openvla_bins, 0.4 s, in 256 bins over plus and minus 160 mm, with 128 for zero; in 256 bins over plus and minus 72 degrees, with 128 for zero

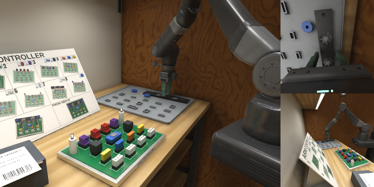R 141 -6 1104, -4 95 32, 49 -26 83, 58. Base. Camera 375, 4 -95 -32

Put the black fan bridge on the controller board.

127 139 131 128 128 128 134 128 128 128
